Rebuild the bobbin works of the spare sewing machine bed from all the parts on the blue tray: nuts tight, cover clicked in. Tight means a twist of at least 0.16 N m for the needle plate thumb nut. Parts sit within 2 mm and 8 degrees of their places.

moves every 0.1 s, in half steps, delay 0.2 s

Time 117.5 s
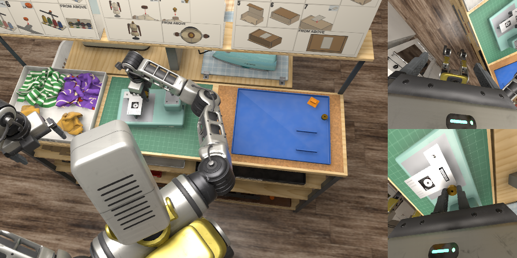C566 R430787413500600500530500596021e492749380 L381707326500600500580500560110e353684267

R502500500500498500514
R502500500500498500510
hold
hold
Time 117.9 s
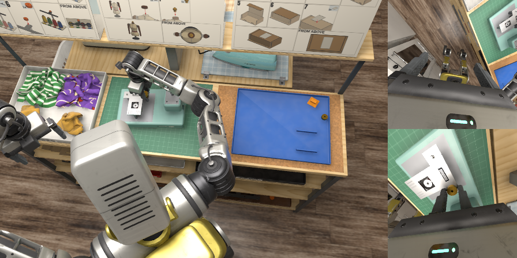C566 R431787413500600500530500595035e492749380 L381707326500600500580500560110e353684267

R499498498498482500500
R498498500500440500500
R500500500500404500500
R500500500500390500500
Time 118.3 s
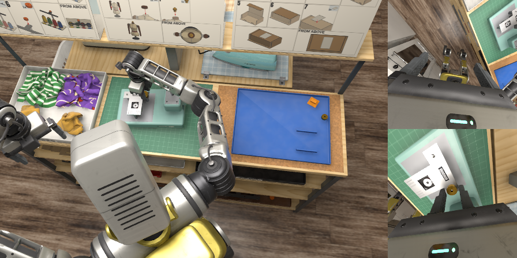C566 R431786413500600499519501598031e492748380 L381707326500600500580500560110e353684267

R500500500500388500500
R500500500500388502500
R500500500500388502500
R500500500500388502500
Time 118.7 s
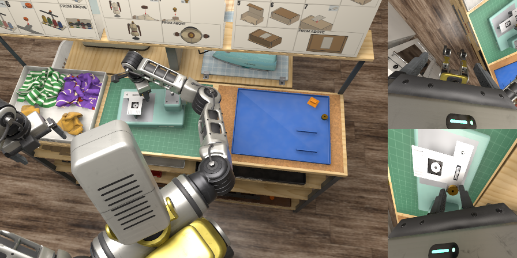C566 R431786413501600500441501581031e493745381 L381707326500600500580500560110e353684267

R500500500500388500500
R500500500500386500500
R500500502500388502500
R500498500500388502500
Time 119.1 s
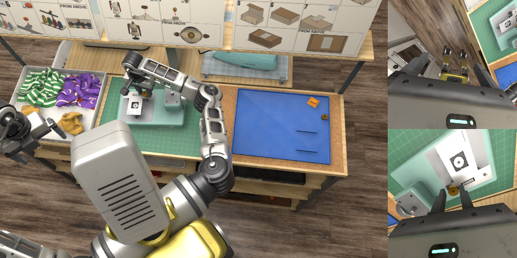C566 R431787413501600499400501509031e494743382 L381707326500600500580500560110e353684267

R502500500500388500500
R500500500500388500500
R500500500500388502500
R500500500500388502500
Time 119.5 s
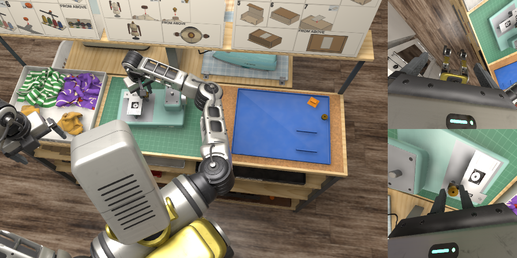C566 R431787413501600499427500432031e495741383 L381707326500600500580500560110e353684267

R500500500500388500500
R500498500500388500500
R500500500500388502500
R500500500500388502500
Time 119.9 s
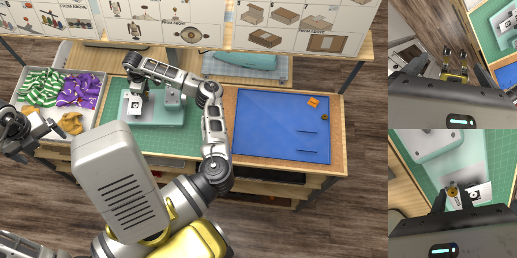C566 R431786413501600500502500400031e495739383 L381707326500600500580500560110e353684267

R500500500500388500500
R500500500500386500500
R500500500500386500500
R500500500500388500500
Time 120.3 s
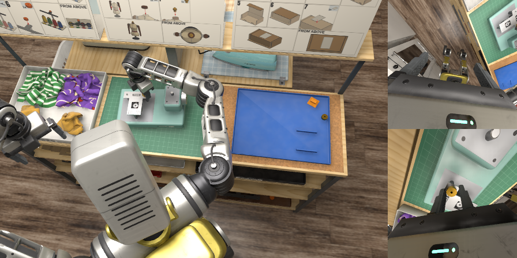C566 R431786413501600500577499436031e496737383 L381707326500600500580500560110e353684267

R500500500498388501500
R500500500498388500500
R500500500500406500500
R498500500500448500500
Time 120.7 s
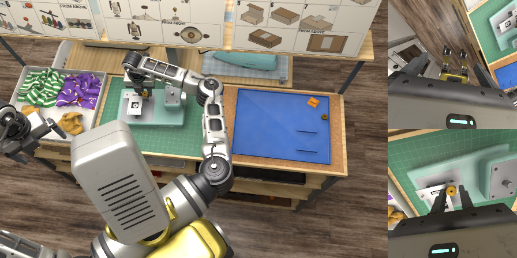C566 R431786413501600499599499515031e496736384 L381707326500600500580500560110e353684267

R500500500500484500485
hold
hold
hold
